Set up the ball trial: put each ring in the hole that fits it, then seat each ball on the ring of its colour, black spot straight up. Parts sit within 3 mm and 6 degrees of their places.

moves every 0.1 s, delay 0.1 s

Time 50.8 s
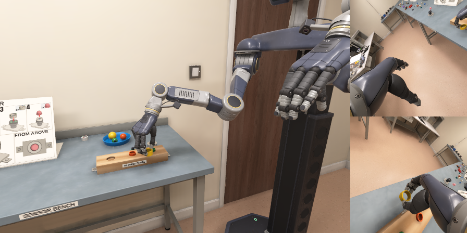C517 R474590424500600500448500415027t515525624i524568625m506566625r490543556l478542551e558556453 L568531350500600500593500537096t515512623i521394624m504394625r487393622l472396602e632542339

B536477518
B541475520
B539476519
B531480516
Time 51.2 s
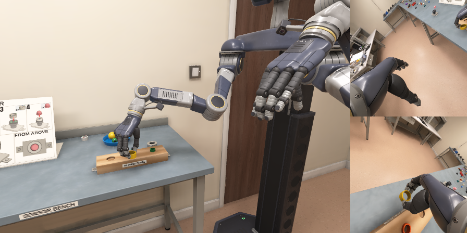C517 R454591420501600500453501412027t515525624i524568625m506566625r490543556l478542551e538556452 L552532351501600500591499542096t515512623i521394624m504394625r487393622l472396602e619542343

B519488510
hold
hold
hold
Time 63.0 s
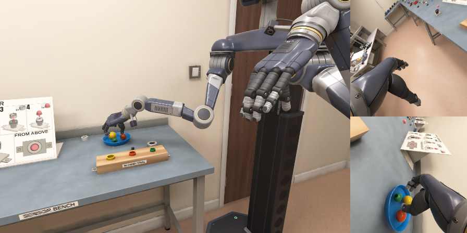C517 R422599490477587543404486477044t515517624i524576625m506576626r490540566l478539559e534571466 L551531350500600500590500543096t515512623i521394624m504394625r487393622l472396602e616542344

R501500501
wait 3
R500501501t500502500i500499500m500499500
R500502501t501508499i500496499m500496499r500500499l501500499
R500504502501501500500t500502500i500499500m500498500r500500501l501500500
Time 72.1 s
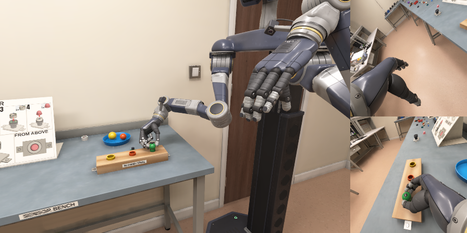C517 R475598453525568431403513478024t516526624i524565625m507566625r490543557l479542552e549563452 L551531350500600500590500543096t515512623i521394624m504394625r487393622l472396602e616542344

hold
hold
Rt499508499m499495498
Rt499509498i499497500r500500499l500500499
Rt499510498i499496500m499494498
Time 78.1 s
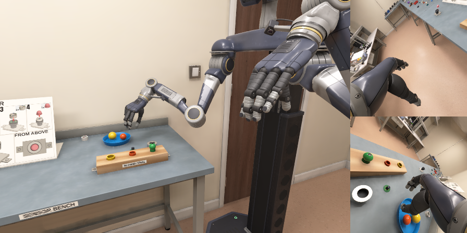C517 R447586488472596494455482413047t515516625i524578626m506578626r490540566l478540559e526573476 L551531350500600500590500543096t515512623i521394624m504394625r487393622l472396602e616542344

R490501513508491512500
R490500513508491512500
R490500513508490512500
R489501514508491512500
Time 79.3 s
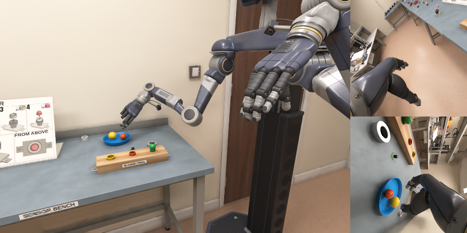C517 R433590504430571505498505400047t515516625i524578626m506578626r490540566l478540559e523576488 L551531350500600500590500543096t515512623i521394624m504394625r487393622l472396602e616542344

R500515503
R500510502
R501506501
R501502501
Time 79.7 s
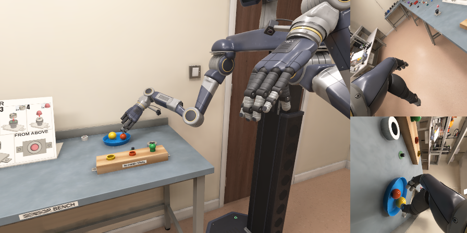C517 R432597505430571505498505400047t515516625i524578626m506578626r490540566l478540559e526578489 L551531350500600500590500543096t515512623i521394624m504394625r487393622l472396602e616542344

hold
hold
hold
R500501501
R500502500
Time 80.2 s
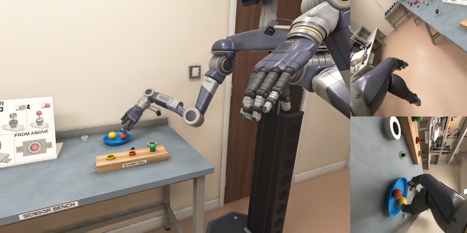C517 R432598505430571505498505400047t515516625i524578626m506578626r490540566l478540559e526578489 L551531350500600500590500543096t515512623i521394624m504394625r487393622l472396602e616542344

R499504500
R499506500
R499507501499500499500
R498508501499500498500
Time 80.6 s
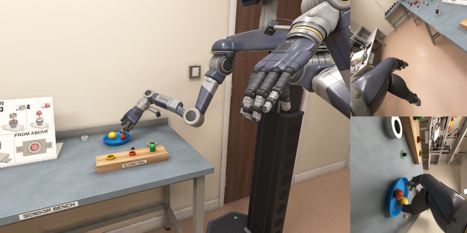C517 R432600505430571505498505400047t515516625i524578626m506578626r490540566l478540559e526578490 L551531350500600500590500543096t515512623i521394624m504394625r487393622l472396602e616542344

R498508500
R499508500
R499509500499500499500
R499508500e497498498
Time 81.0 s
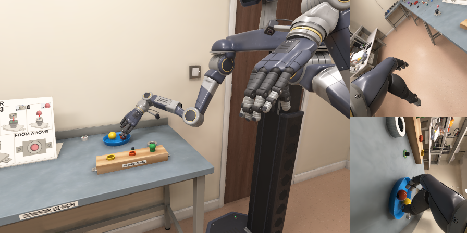C517 R431604505431572504498504400047t515516625i524578626m506578626r490540566l478540559e525578490 L551531350500600500590500543096t515512623i521394624m504394625r487393622l472396602e616542344

R500507500e499498498
R500506500
R500505501
R501503501
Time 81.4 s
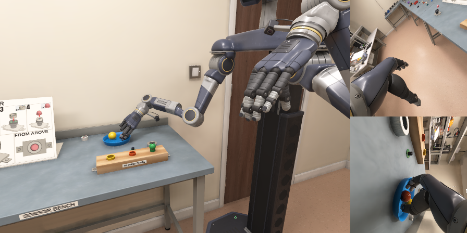C517 R430607504432573504498504400047t515516625i524578626m506578626r490540566l478540559e525578490 L551531350500600500590500543096t515512623i521394624m504394625r487393622l472396602e616542344

hold
hold
hold
Rt500505500i500494500m500494500
hold
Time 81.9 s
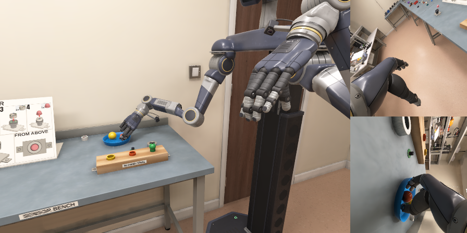C517 R430608505432573504498504400047t515516625i524578626m506578626r490540566l478540559e525578490 L551531350500600500590500543096t515512623i521394624m504394625r487393622l472396602e616542344

Rt500506499i500494499m500494499
Rt500505499i500493499m500494499
Rt500504500i500494500m500494500
Rt500498500m500495500
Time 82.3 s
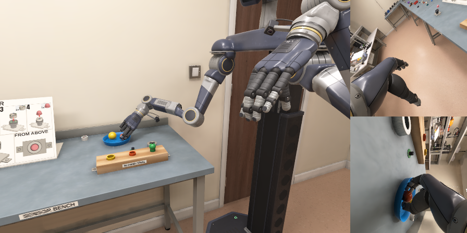C517 R430608505432573504498504400032t515522624i524569625m506569625r490540566l478540559e525578490 L551531350500600500590500543096t515512623i521394624m504394625r487393622l472396602e616542344

Rt500503500i499501500m500500499
Rt501509498i499500499m500499498r500500497l501500498
Rt501512498i499499499
Ri500496499m500497499r500500497l501500497
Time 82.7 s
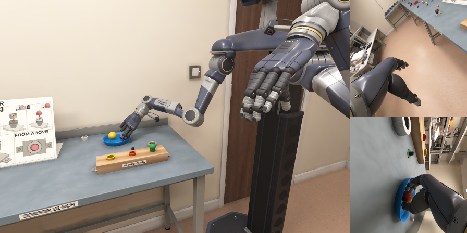C517 R430608505432573504498504400031t515524624i524570625m507570625r490540564l479540558e525578490 L551531350500600500590500543096t515512623i521394624m504394625r487393622l472396602e616542344

Ri500494499m500494499r500500497
Rr500500497l500500498
Rr500500497l500500498
Rt500509498r500500497l500501498
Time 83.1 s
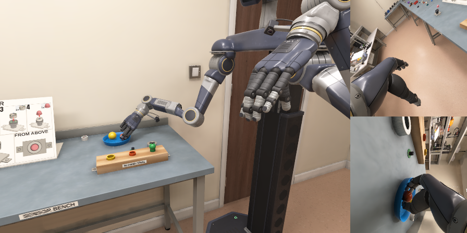C517 R430608505432573504498504400030t515524624i524569625m507569625r490540561l479540555e525578490 L551531350500600500590500543096t515512623i521394624m504394625r487393622l472396602e616542344

hold
R500499501r500501497l500501498
R500496501
R501492501
R501488501i499496499r499501499l500501498
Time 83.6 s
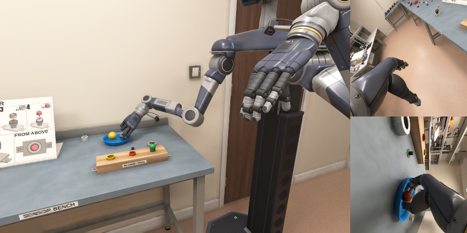C517 R430607505432573504498504400030t515524624i524568625m507569625r491541557l478541552e525578490 L550531350500600500590500543096t515512623i521394624m504394625r487393622l472396602e616542344

R501484500
R500479501
R501476499r500502499
R502476497499501498500
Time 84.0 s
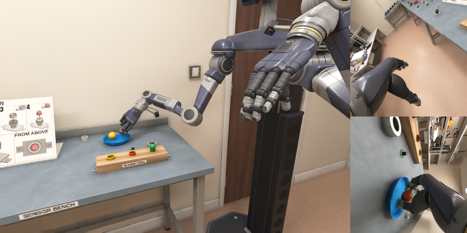C517 R430598504432573504498504400030t515524624i524569625m507569625r490542556l478542551e523576489 L551531350500600500590500543096t515512623i521394624m504394625r487393622l472396602e616542344

R503479493498503496500
R505483488498505494500e498495489
R508488484497507492500e501496486
R509493480496509491500e504498486
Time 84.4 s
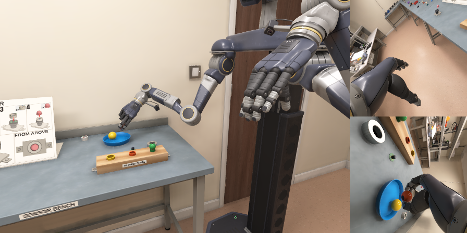C517 R432591499439579506491500400030t515524624i524569625m507569625r490543556l478542551e522574485 L550531350500600500590500543096t515512623i521394624m504394625r487393622l472396602e616542344

R509496478495510490500e506498486
R509497476495510489500
R509497476495510489500
R509496476495510489500
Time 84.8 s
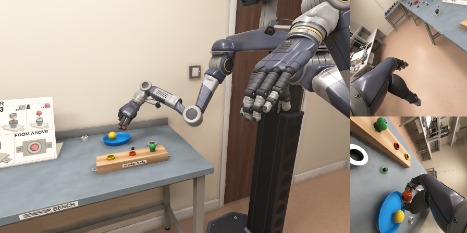C517 R436590490451587508477496403030t515524624i524569625m507569625r490543556l478542551e524574481 L551531350500600500590500543096t515512623i521394624m504394625r487393622l472396602e616542344

R509496477494509489500
R509497477494509489500
R510498477495510489500
R510498477495510489500e505493484
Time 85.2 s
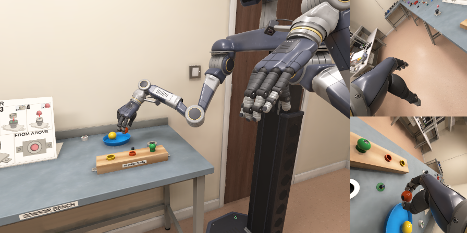C517 R440589479468595506462493408030t515524624i524569625m507569625r490543556l478542551e526572475 L551531350500600500590500543096t515512623i521394624m504394625r487393622l472396602e616542344

R510497477495510489500
R510497477495510489500
R510497478495510489500
R510498479495510488500
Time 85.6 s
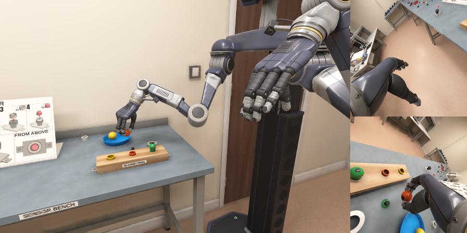C517 R445588467487599501445494417030t515524624i524569625m507569625r490543556l478542551e529569468 L551531350500600500590500543096t515512623i521394624m504394625r487393622l472396602e616542344

R510498478495510489500
R511497478495510489500
R511497477495509489500
R510498477495509489500e504490486
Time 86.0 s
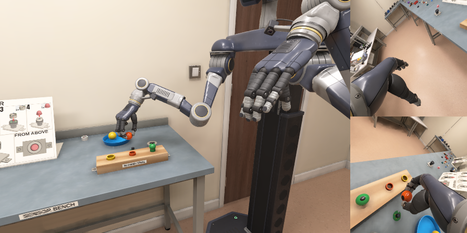C517 R450587456504600493432498426030t515524624i524569625m507569625r490543556l478542551e531566463 L551531350500600500590500543096t515512623i521394624m504394625r487393622l472396602e616542344

R509499478495510489500
R509500479495510490500
R508505484496507492500
R505511490497504495500
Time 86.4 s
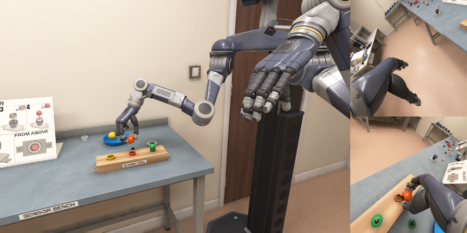C517 R454588446516598485424503436030t515524624i524569625m507569625r490543556l478542551e533564458 L551531350500600500590500543096t515512623i521394624m504394625r487393622l472396602e616542344

R502514496499503497500
R501514499
R500512501
R500508501
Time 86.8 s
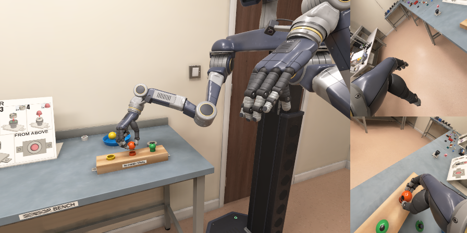C517 R454594444520597483421506438030t515524624i524569625m507569625r490543556l478542551e535566459 L551531350500600500590500543096t515512623i521394624m504394625r487393622l472396602e616542344

R500504501
R501501501
hold
hold
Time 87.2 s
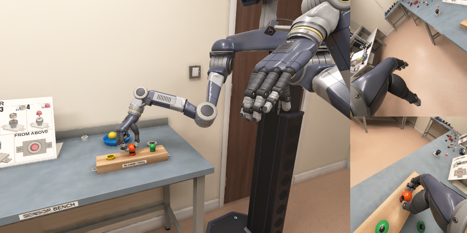C517 R454595444520597483422505438030t515524624i524569625m507569625r490543556l478542551e536566459 L551531350500600500590500543096t515512623i521394624m504394625r487393622l472396602e616542344

hold
R501500502
R501501502
R501502502
R501502502
R501502502
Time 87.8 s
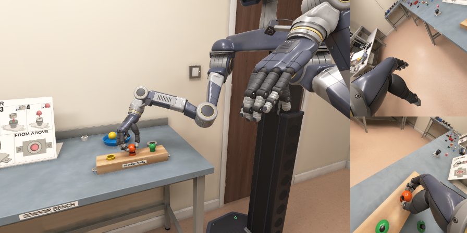C517 R454596444520597483422505438030t515524624i524569625m507569625r490543556l478542551e536567460 L551531350500600500590500543096t515512623i521394624m504394625r487393622l472396602e616542344

R501502501
R501502501
R500502501
R500502502
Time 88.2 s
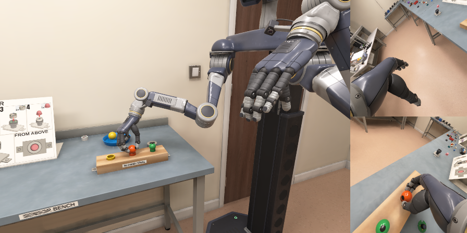C517 R455598444520597483422505438030t515524624i524569625m507569625r490543556l478542551e536567460 L551531350500600500590500543096t515512623i521394624m504394625r487393622l472396602e616542344

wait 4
Rt500505499i500498499m500498499
Rt499500500i500499500m500499500
Rt500499500i500502500m500501500
Rt500497500i500503500m500503500
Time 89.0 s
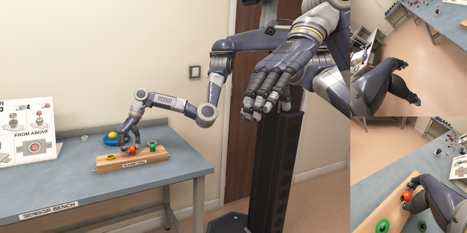C517 R455598444520597483422505438032t515522624i524569625m507570625r490543556l478542551e536567460 L551531350500600500590500543096t515512623i521394624m504394625r487393622l472396602e616542344

Rt500496500i500504500m500504500
R501500501t500493500i500508500m500509500r500499502l500499501
R501500501499500500500t500493500i500508500m500508500r500496504l501498505
Rr500499505l500499504
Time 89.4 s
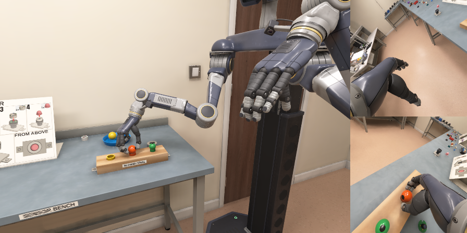C517 R455598444520597483422505438045t515517624i524576625m507577625r490542557l478541551e536567460 L551531350500600500590500543096t515512623i521394624m504394625r487393622l472396602e616542344

R500499501r500499503l501498504
Rr500501504l500499504
Rl501499504
R501499501501498502500r500501503
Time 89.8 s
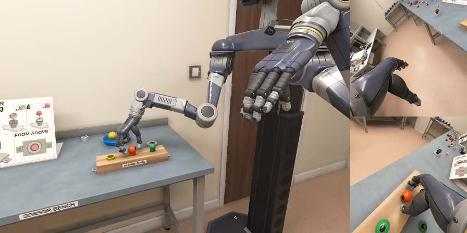C517 R455598444520596483422505438052t515513624i524580625m507580625r490541562l478539557e536567460 L551531350500600500590500543096t515512623i521394624m504394625r487393622l472396602e616542344

R501499501502496504500r500500502
R502499501503495506500l500500501
R502500501503493508500r500499501
R502500500504491509500r500499501e506504502
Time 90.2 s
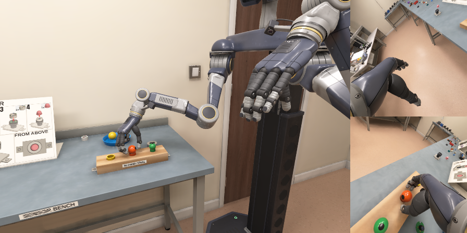C517 R455598444514598487425502433052t515513624i524580625m507580625r490541565l479539559e538568461 L551531350500600500590500543096t515512623i521394624m504394625r487393622l472396602e616542344

R502499500505490510500
R503499500505491510500
R503499500504491510500
R502499500504490510500
